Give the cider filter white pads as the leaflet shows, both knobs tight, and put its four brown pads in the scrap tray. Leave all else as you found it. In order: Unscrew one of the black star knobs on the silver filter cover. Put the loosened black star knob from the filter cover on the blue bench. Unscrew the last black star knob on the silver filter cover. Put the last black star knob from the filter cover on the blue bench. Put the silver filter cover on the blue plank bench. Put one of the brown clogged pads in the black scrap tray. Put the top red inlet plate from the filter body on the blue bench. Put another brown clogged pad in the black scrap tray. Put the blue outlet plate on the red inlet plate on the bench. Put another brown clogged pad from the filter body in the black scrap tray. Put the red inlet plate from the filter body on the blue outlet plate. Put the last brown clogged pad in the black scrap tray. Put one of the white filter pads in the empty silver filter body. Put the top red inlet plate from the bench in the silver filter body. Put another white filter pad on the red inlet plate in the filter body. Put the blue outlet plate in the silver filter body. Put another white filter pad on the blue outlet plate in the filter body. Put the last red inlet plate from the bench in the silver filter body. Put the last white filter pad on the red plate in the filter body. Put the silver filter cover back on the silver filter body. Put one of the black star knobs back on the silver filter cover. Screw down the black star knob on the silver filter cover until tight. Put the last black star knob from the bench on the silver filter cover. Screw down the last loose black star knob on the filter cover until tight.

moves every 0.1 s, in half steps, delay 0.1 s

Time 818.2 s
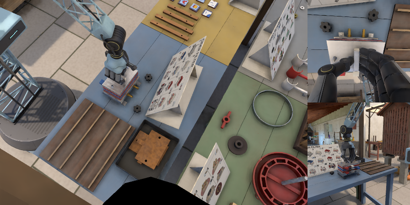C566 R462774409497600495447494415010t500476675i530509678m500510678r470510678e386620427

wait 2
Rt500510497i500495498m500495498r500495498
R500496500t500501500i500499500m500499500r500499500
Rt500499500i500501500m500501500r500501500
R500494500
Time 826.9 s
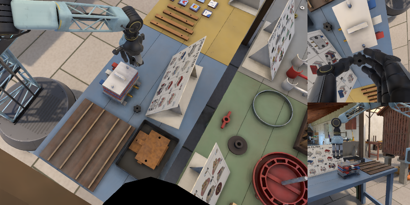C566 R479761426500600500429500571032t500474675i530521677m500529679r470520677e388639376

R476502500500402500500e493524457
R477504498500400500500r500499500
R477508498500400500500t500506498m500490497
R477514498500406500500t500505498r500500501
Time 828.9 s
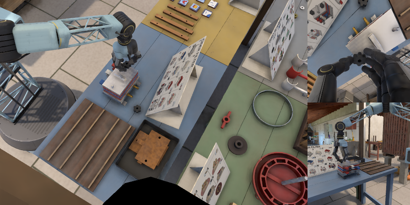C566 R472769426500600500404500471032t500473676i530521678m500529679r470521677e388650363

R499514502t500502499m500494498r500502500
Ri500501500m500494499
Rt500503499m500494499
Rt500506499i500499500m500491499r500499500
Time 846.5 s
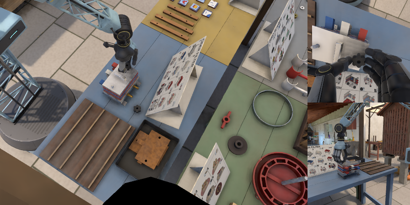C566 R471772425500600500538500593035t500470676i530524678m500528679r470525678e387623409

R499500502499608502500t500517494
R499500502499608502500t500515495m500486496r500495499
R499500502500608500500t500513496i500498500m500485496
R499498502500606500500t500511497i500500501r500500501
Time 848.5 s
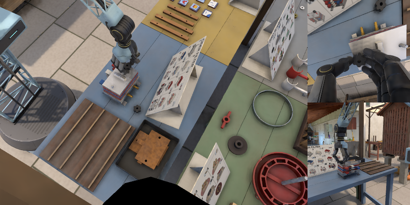C566 R471772425500600500411500454032t500473676i530520676m500528679r470521676e388632464

R497500501500600500500
R497500501500600500500
R496500500500596500500e499532546
R497502503499566502500
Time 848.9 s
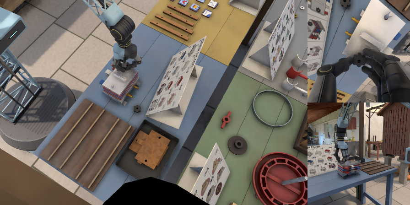C566 R471772425501600500403500523032t500473676i530519677m500527679r470520676e388637472

R497500503499530502500
hold
hold
Rt500506498m500492498
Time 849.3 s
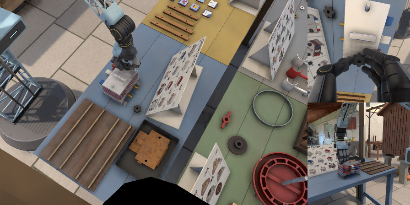C566 R471772425500600500410500544032t500472676i530519677m500527679r470520676e388639475

R497498501t500503499m500497499
R497494501t500499500m500501500
R497490501500492500500i500501500r500501500
R497488503500460500500i500502500m500501500r500502500
R497488501500424500500t500500499m500501500
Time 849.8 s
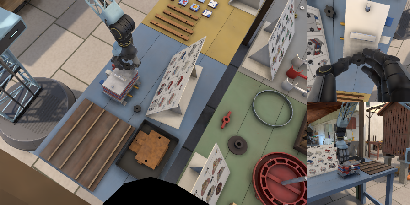C566 R471770425500600500406500534035t500469676i530520677m500528679r470521676e387637474

R499492502502404501500t500499500i500503500m500503500r500503500
R499496502502400501500t500495500i500508501m500505500r500507501
R500498500500400500500t500490500i500513501m500508499r500512501
R498500499500398500500t500490499i500513501r500512501
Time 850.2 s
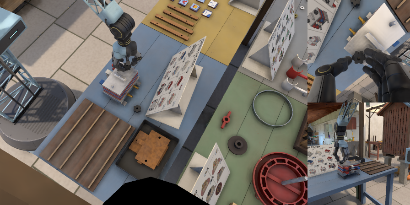C566 R471769426500600500405500467044t500466676i530527677m500533679r470527677e387631465

R500498500500398500500t500495500m500504499
R498500499500398500500
R499498502500398500500t500501500r500502501e499480458
R497498501502396501500
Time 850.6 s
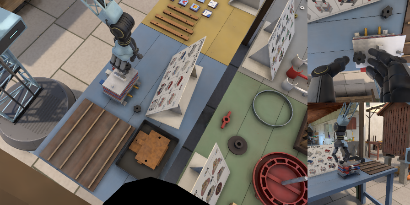C566 R471769426500600500451500413053t500461676i530536678m500537678r470536678e387626455

R497498501502396501500
R499500497501398498500
R498500499500396500500
R498500499500394500500
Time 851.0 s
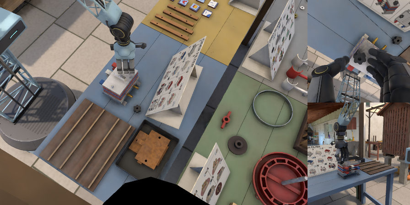C566 R470769426500600500522500402052t500461676i530536678m500537678r470536678e386623445

R498500499502394501500
R499500497502394501500
R499500497500394500500
R500500500500392500500
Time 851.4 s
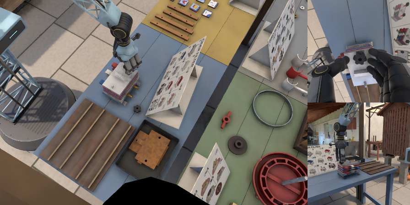C566 R470769425500600500583500444052t500461676i530536678m500537678r470536678e386621434

R498498499500392500500
R499498497502394501500e500496452
R499500497502394501500
R500500500502392501500
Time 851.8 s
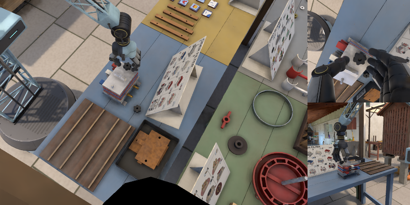C566 R470769425500600500599500516052t500461676i530536678m500537678r470536678e386620425

R501500498500392500500
R501500498500394500500
R501504498500394500500
R501508498502394501500
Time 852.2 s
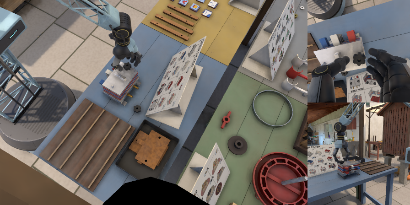C566 R470769425500600499568500574052t500461676i530536678m500537678r470536678e387621417

R501510498502392501500
R500510500500394500500
R502506501500422500500
R500502500500464500500
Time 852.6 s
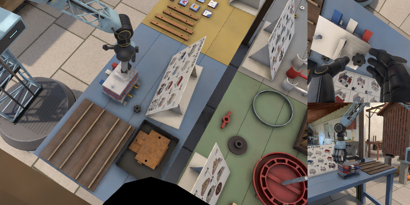C566 R471771425500600500495500600052t500461676i530536678m500537678r470536678e388624404

hold
hold
R500502500m500499500r500499500
Rt500504500i500497500m500496500r500495500
R500504500t500508500i500493500m500492500r500492500
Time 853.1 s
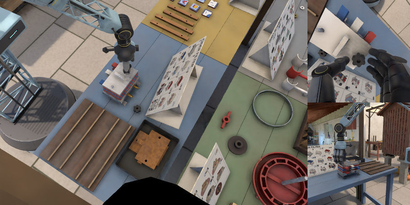C566 R471772425500600500492500600052t500461676i530536678m500536678r470536678e388625403

R498502499500508500500t500511500i500490500m500490500r500489500
R498502499500542500500t500511500i500490500m500490500r500494500
R498500499500580500500t500505500i500496500m500495500r500494500
R499500502500602500500t500501500m500498500r500499500
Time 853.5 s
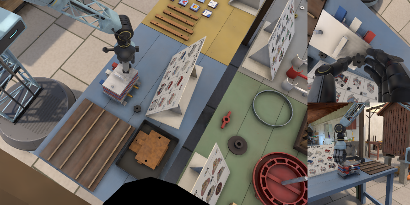C566 R471772424500600500511500599036t500470676i530526678m500529679r470526678e388624407

R499500502500608500500t500509497i500498499m500494498r500495498
R497500501500608500500t500516494i500494498m500490497r500493497
R497500501500608500500t500520493i500492498m500488496r500491497
R499500502500608500500
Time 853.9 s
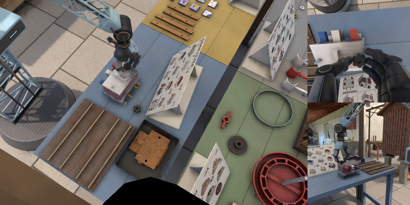C566 R470772425500600500576500565033t500472675i530522677m500529678r470521676e388622417

R501498503498608499500i500495499m500486496r500495499
R501498503498608499500t500514496i500498500r500498500
R502498501500608500500t500512496
R502498501500608500500t500511497i500501501m500488498r500500501e502506560
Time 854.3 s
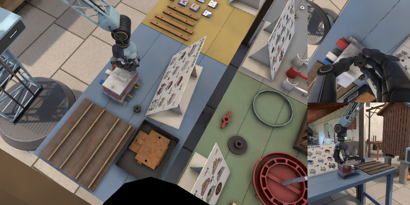C566 R470772425500600500600500495032t500475675i530517676m500530678r470516675e388622428

R503498499499608502500t500509498i500502501m500489498r500501501
R501498498499606502500t500508498i500502501
R501500498500606500500t500506498i500503500m500490498r500502500
R499500497500608500500t500504499i500503501m500491498r500503501
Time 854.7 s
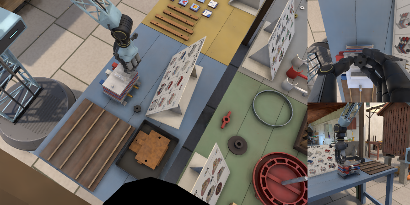C566 R471772426500600501569501428033t500474676i530519677m500530679r470517676e388623439

R498500499499608502500t500503499i500503501r500504501
R498500499499608502500m500492498
R498500499499608502500t500502499i500502500
R497500501500606500500
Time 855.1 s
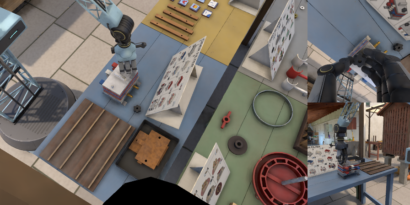C566 R471772426500600501500501400033t500474676i530522678m500529679r470520677e388626449

R498500499500604500500t500503499m500492498
R497500501498604499500t500505499i500499500m500492498r500499500
R497502501499604502500t500507498m500491498e500526559
R497500501499602502500t500508498
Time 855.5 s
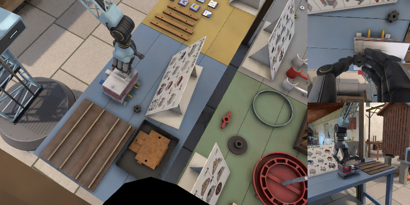C566 R471772425501600500433501426032t500473676i530522677m500528679r470520677e388630460

R497502501499600502500i500498500m500491498r500498500
R497500501500600500500
R496500500500600500500t500506498i500499500m500492498r500499500
R496502500500598500500i500501500m500493498r500501500
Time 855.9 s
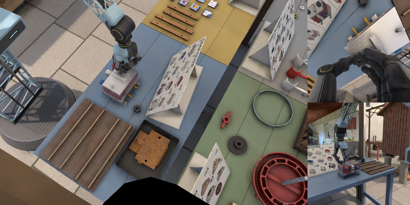C566 R472772425501600500401501488032t500473676i530521677m500528679r470519677e388635469

R497502501499596502500t500505499
R497502501499568502500t500504499m500494498
Rt500505499i500501500
R497500501502506501500m500493498
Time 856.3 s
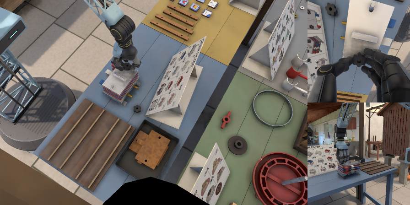C566 R471772425500600500410501543032t500472676i530522677m500528679r470520677e388639475

hold
Rt500506498
Rt500504499m500496499
Rt500501500m500499500
R497496501t500499500m500501500
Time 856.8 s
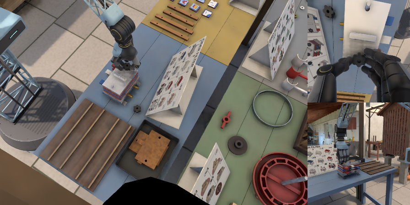C566 R471772425500600500410500544033t500472676i530522677m500528679r470520677e388639474

R497492501i500501500r500501500
R499490502500484500500t500499500i500502500m500501500r500502500
R499488502500448500500t500499500m500502500r500503500e495484487
R499488502500416500500t500496500i500505500m500505500r500505500
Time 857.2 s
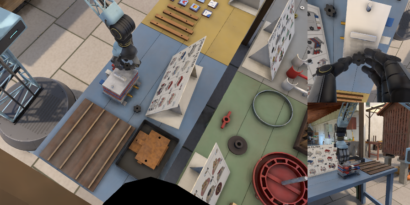C566 R471771425500600500405500530037t500469677i530523677m500529679r470521677e388637473

R499492502500402500500t500493499i500509500m500507499r500511500
R499496502500402500500t500489499i500512501m500508500r500514501
R498500499500402500500t500494499m500505499
R498500499500398500500m500502500
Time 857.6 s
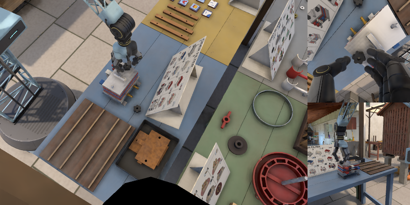C566 R471770426500600500407500462053t500461676i530534678m500537678r470534678e387632465

R498498499500396500500
R500498500500398500500t500501500
R499498502500398500500
R497500501502398501500
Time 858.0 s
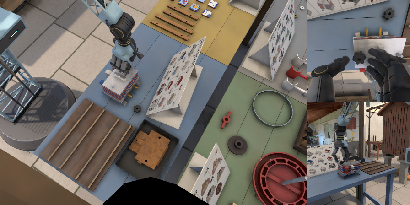C566 R471770426500600500456500410053t500461676i530536678m500537678r470536678e387627455

R498500499502398501500
R498500499501398498500e499484453
R498500499501394498500
R497498501500394500500
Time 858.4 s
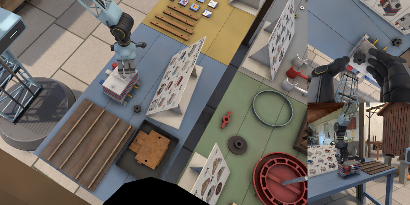C566 R471770426500600500518500402053t500461676i530536678m500537678r470536678e387624448

R499498497500394500500
R499500497502394501500
R499500497502392501500
R499498497500392500500
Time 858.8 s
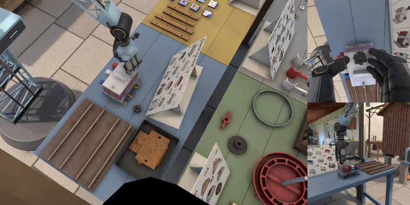C566 R470770425500600500586500449053t500461676i530536678m500537678r470536678e387621434

R498498499500392500500
R498500499500394500500
R501500498500394500500
R501500498502394501500
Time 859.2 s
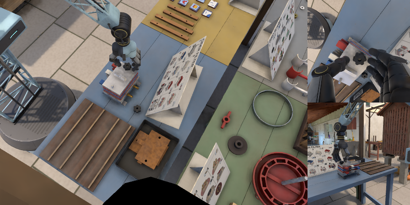C566 R470770425500600499598500522053t500461676i530536678m500537678r470536678e386621424

R500498500502392501500
R501502498500392500500e503506453
R501506498500392500500
R500510500500394500500
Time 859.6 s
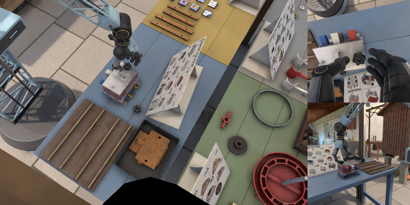C566 R470770425500600500555500583053t500461676i530536678m500537678r470536678e387622414

R501512498500394500500
R501510498500400500500
R502506501500434500500
R500502500
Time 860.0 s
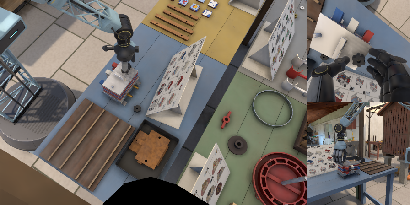C566 R471772425500600499496501600052t500461676i530536678m500537678r470536678e388624406

hold
hold
hold
Rt500503500i500496500m500496500r500496500
Rt500507500i500492500m500493500r500493500
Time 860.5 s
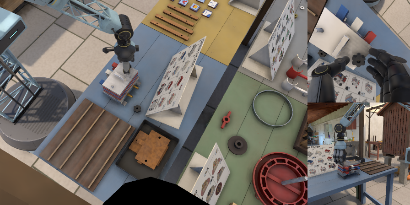C566 R471772425500600500492500600052t500462676i530536678m500537678r470536678e388625404

R500502500t500510500i500489500m500490500r500490500
Rt500511500i500494500m500489500r500495500
R500502500t500505500i500494500m500495500r500495500
Rt500501500i500499500m500499500r500499500
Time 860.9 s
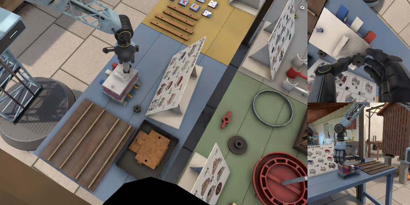C566 R471772425500600500492500600034t500470676i530526678m500528679r470527678e388625404

Rt500507498i500496499m500496499r500496499
R500502500500506500500t500515495i500493497m500492497r500493498
R498502499500540500500t500519493i500491497m500489497r500490497
R497500501500578500500t500517494r500493498
R498500504500604500500i500495499m500487497r500495499
